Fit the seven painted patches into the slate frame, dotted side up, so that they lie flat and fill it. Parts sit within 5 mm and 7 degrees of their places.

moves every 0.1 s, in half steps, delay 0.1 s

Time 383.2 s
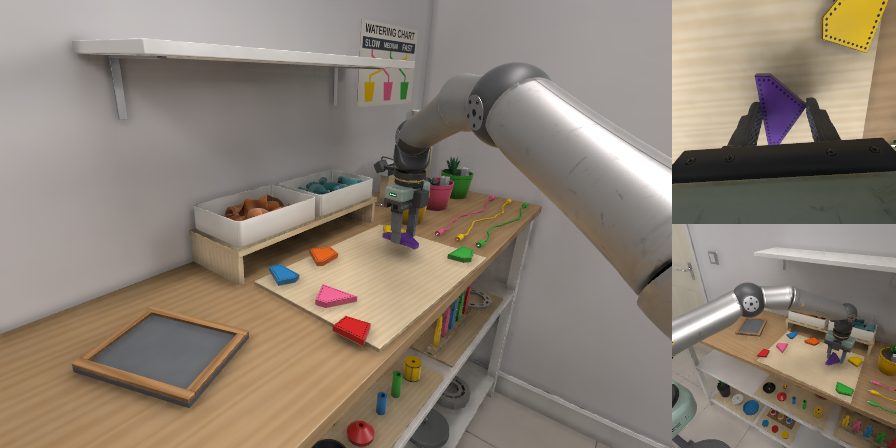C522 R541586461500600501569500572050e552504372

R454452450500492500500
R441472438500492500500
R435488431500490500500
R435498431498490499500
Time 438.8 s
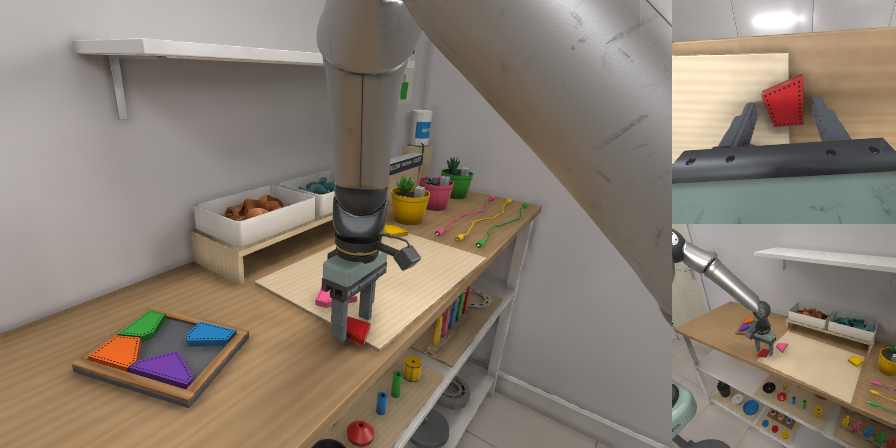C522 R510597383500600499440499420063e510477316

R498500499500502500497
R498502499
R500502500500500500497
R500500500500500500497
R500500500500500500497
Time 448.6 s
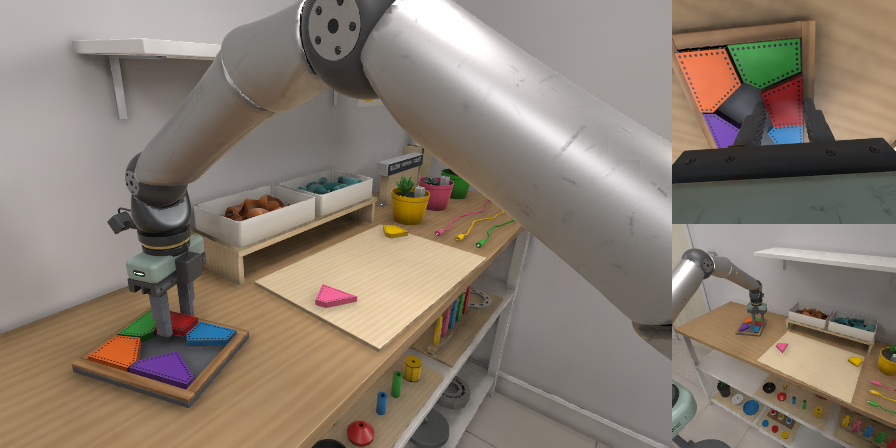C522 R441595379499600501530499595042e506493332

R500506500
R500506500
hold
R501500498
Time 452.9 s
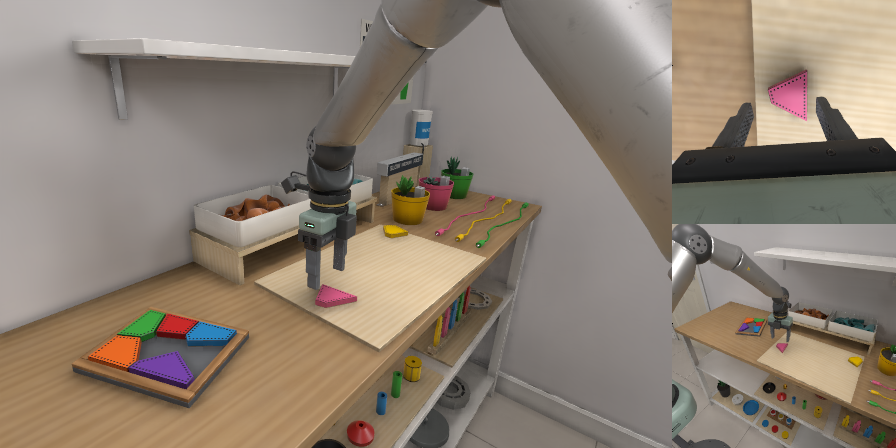C522 R499588406499600501553500585072e534475341

R504508501
hold
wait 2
R500502500
R499504502
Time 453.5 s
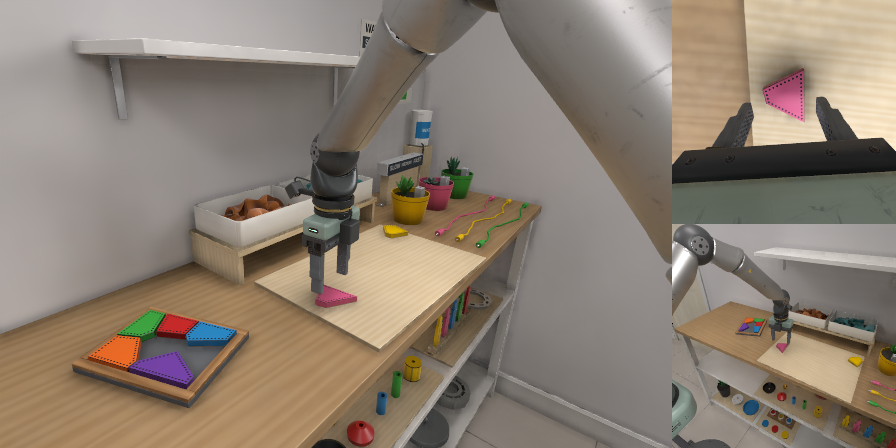C522 R500589406499600501553500585072e534475342

R499508502
R498512499500502500500
R498518499
R496520499
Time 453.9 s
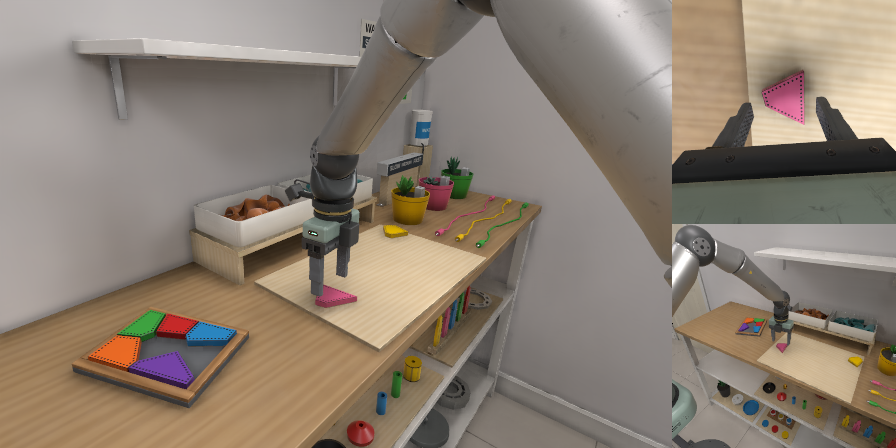C522 R500590406499600501553500585072e533476342

R498520499
R500520500
R502518501
R502514501
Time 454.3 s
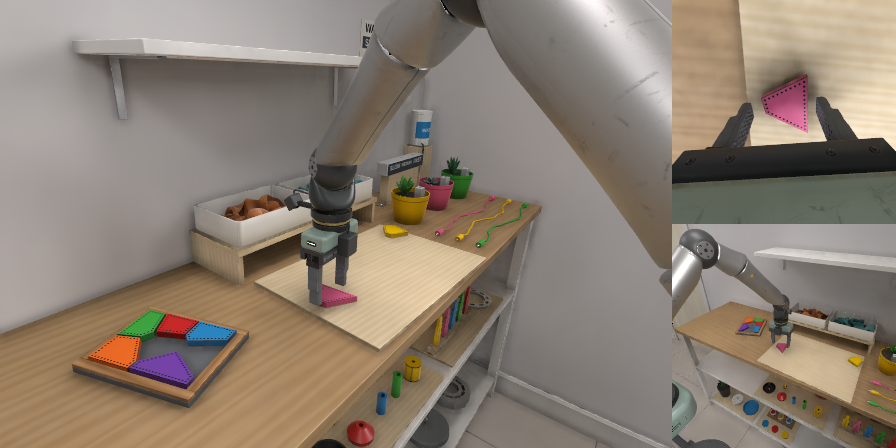C522 R499595406500600501554500584072e532478344

hold
R500504500
hold
hold
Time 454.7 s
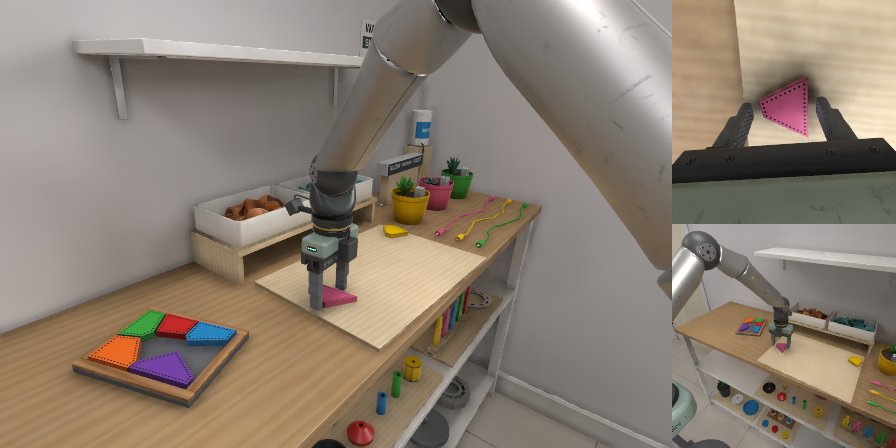C522 R500597406499600501554500584072e532479345

hold
R500500500500500500497
hold
R500500500500500500497
hold
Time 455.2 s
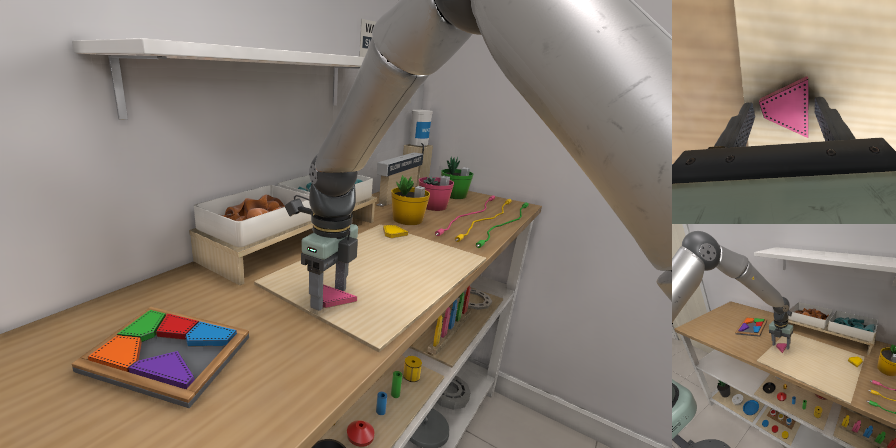C522 R500597406499600501554500584066e532479345

R500500500500500500497
hold
R500500500500500500497
hold
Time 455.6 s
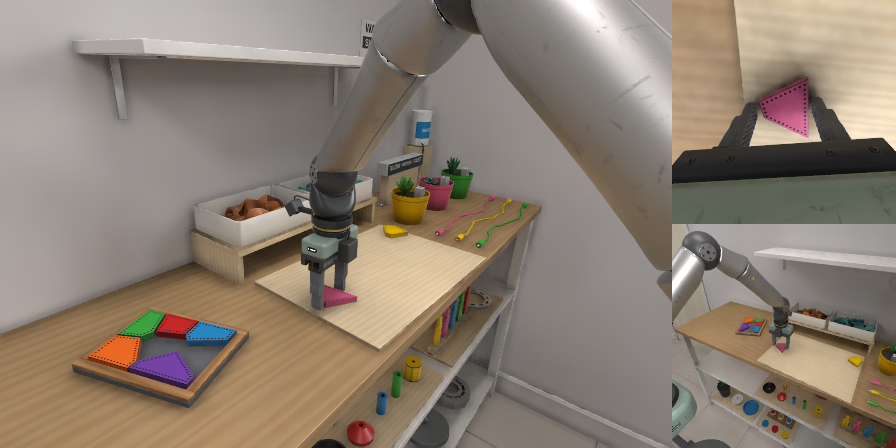C522 R500597406499600501554500584060e532479345

R500500500500500500497
hold
R500500500500500500497
hold
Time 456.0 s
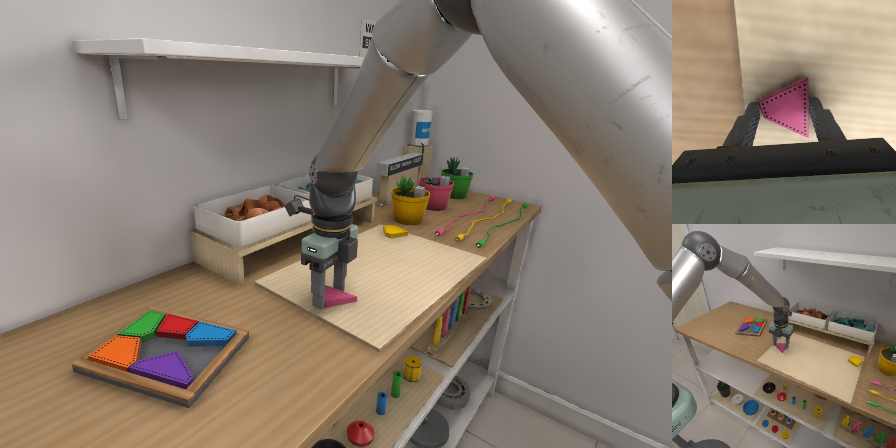C522 R500597406499600501554500584057e532479345

R500500500500500500497
hold
R500500500500500500497
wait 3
R500498500
R501496498
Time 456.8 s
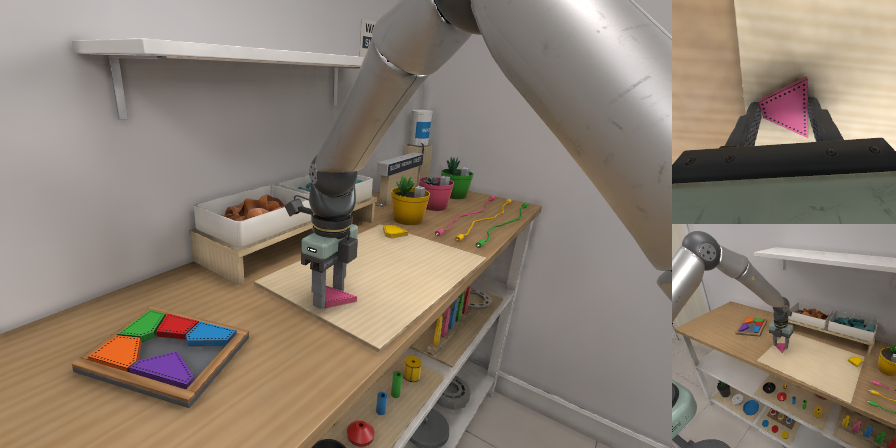C522 R500597406499600501554500584053e532479345

R501488498
R500476500
R496460499500502500500
R493450496500506500500
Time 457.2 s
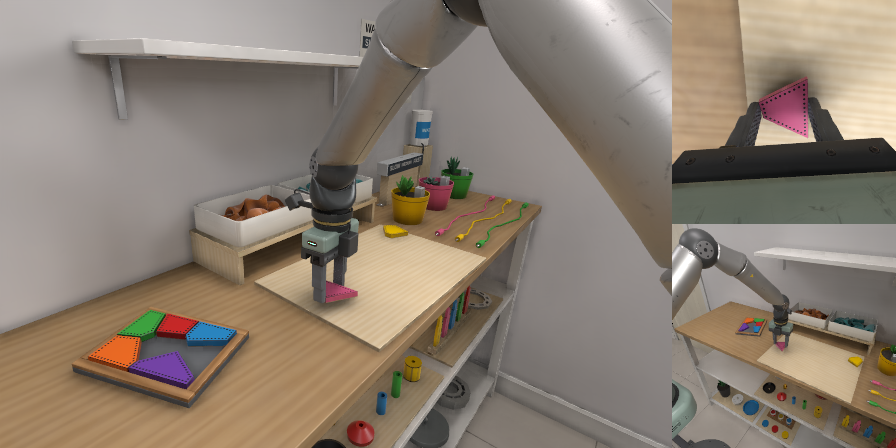C522 R499592406499600501554500584053e533476343

R482454485500514500500
R470464475500524500500
R462482468501530498500
R459494465501534498500
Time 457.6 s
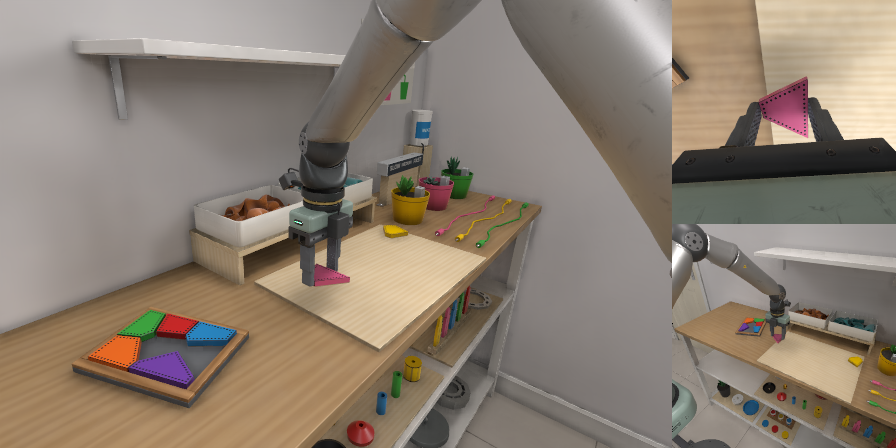C522 R494584401500600501567499574053e531473336

R453500463498534499500
R453500463500534500500
R456502462500534500500
R459500461500534500500
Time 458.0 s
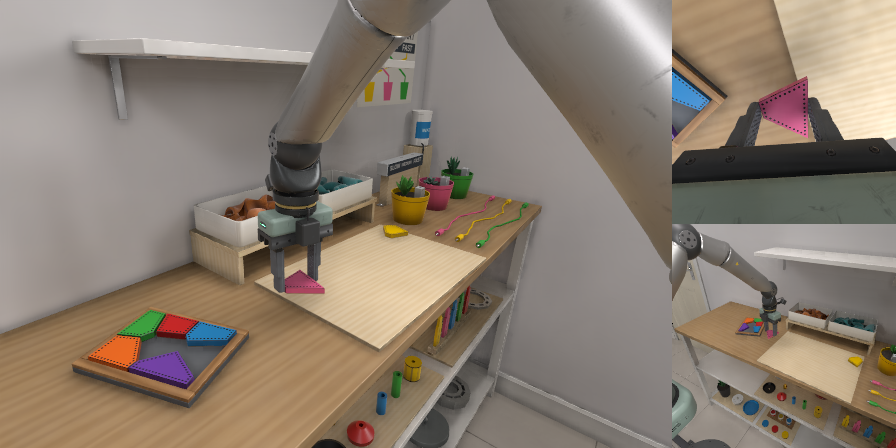C522 R484584392501600501585499553053e525473330

R459500461499536502500
R459500461500536500500
R459500461500534500500
R456500462500534500500
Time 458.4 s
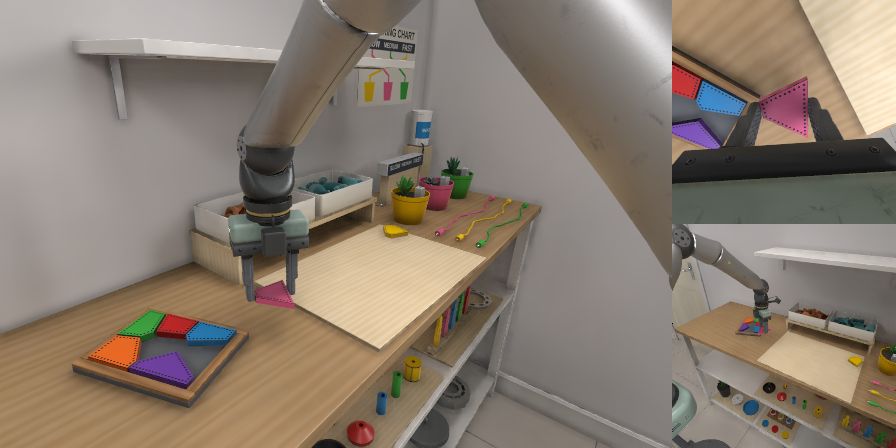C522 R474584383501600501596499528053e519473324

R457500464500534500500
R457500464500534500500
R458498462500534500500
R458500462500534500500
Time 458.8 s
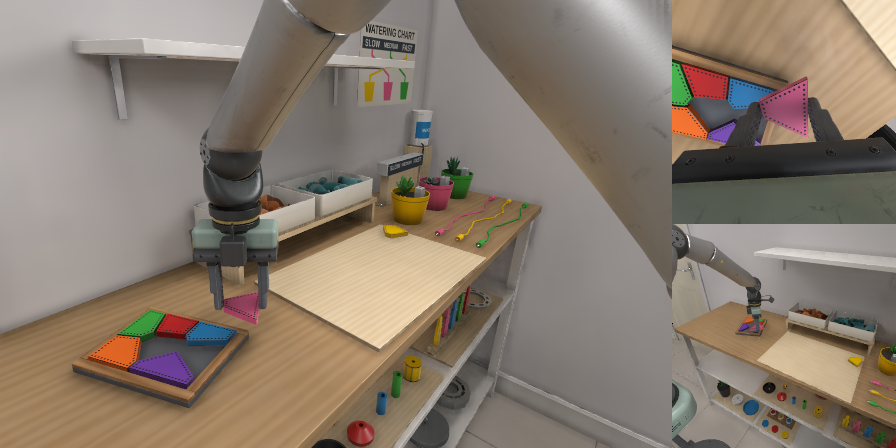C522 R466584376501600501600499505053e515474319

R459506465500532500500e472514469
R462514468500530500500
R469526473500526500500
R477534480499522502500
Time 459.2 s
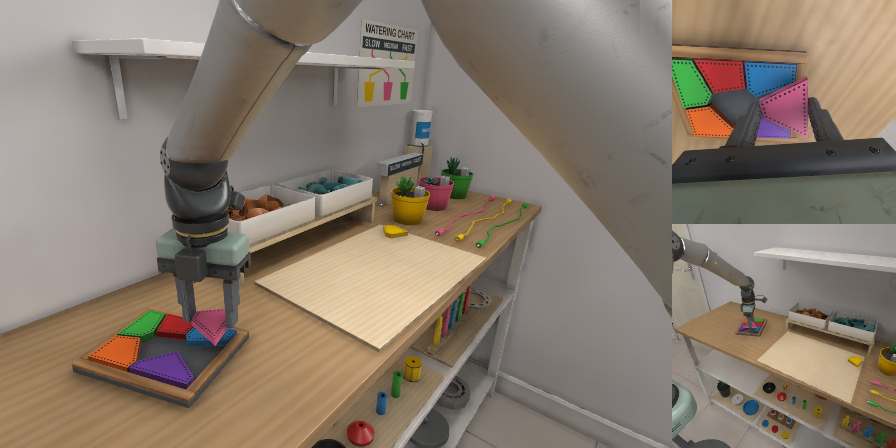C522 R457587368501600500598499478053e508478312

R483532488499514502500
R488524492500510500500
R493514496
R497506497
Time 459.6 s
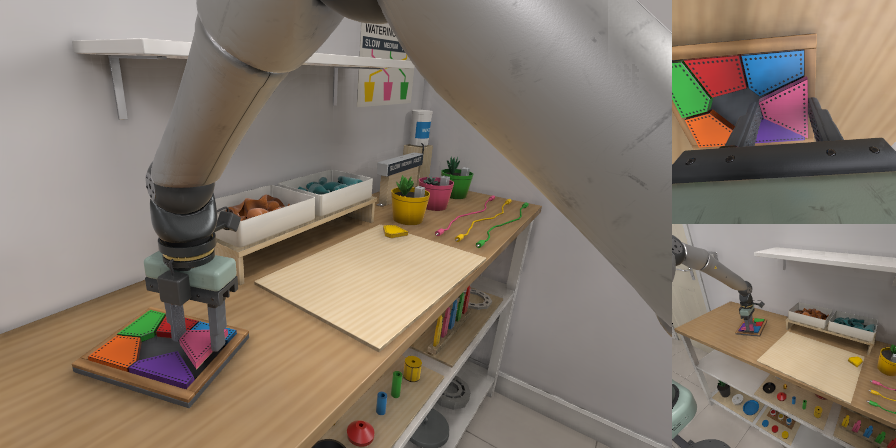C522 R454592366501600500595499470053e505481312

hold
hold
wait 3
R500500500500502500500
R500502500
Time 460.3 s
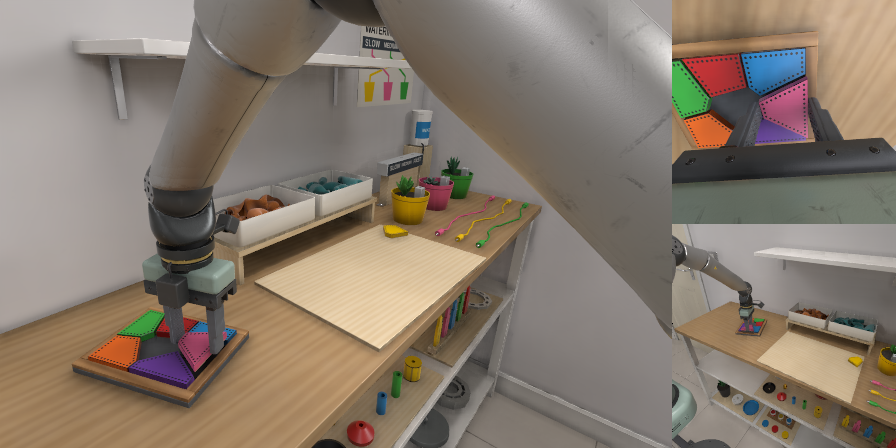C522 R454593365501600500595499470053e505481312

R500504500
R500506500
R500506500
R500506500
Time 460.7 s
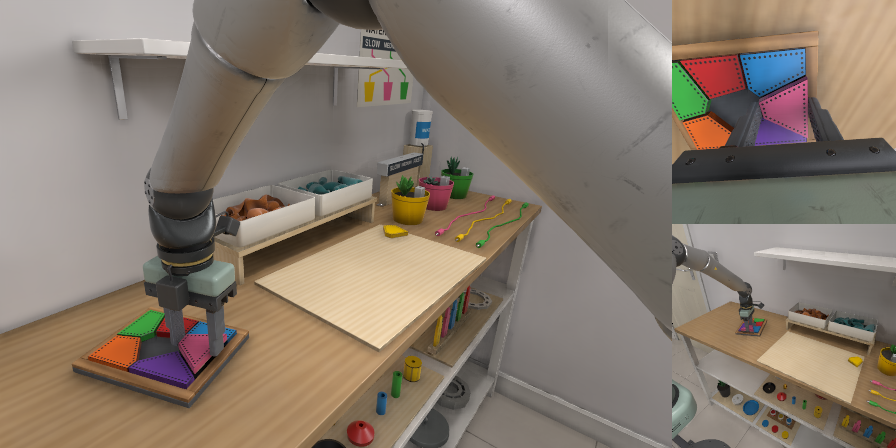C522 R454594365501600500595499469053e504482312

hold
R501502498
R500502500
R500502500
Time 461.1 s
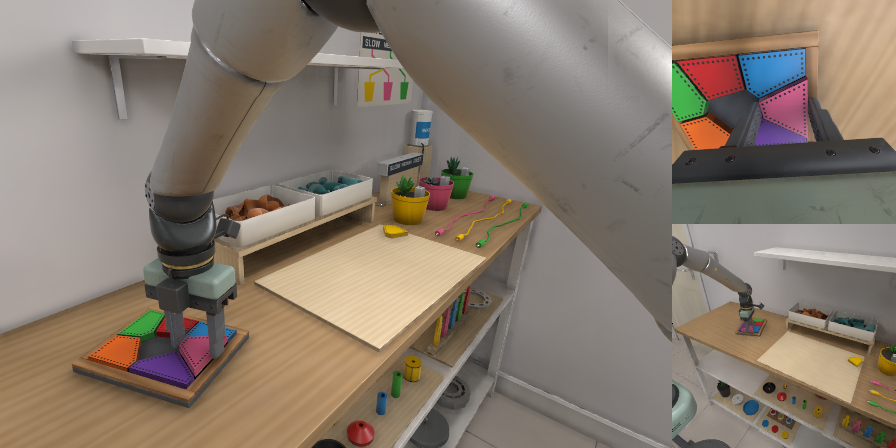C522 R454594365501600500595499469053e504482312

hold
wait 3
R500502500
hold
hold
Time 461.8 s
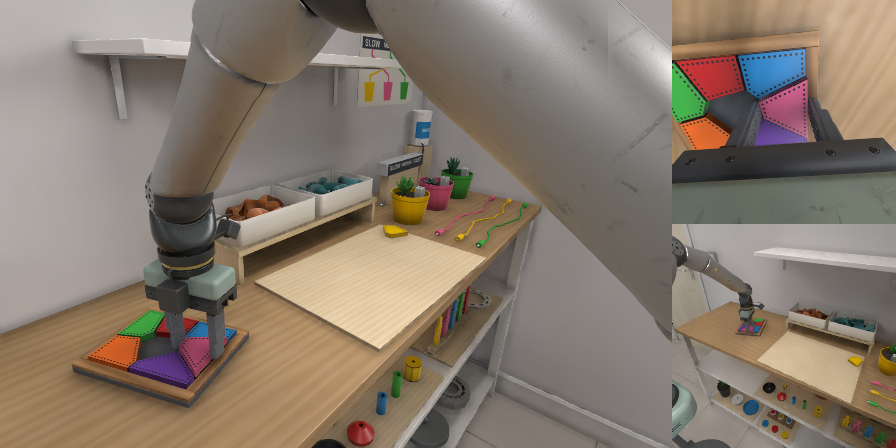C522 R454595365501600500595499469053e504482312

R498500499
R498502499
R498504499
R500504500
R500504500
